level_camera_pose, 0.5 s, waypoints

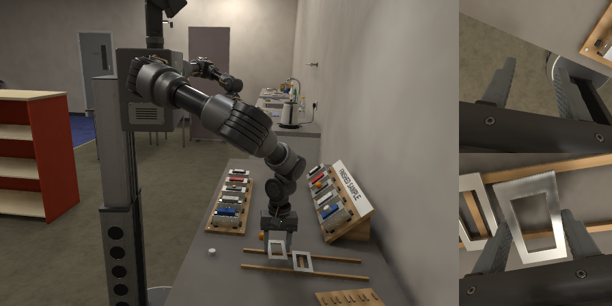R 164 567 852, 1 100 -1, -100 1 5, 57. L 15 414 1674, 0 100 0, 5 0 -100, 45. Base. Camera 619, 1 29 96, 100 -2 0
R541642463501600499400501505057 L504603669500600500505500400045 B500500500

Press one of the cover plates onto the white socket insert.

R525628496504600492415499447046
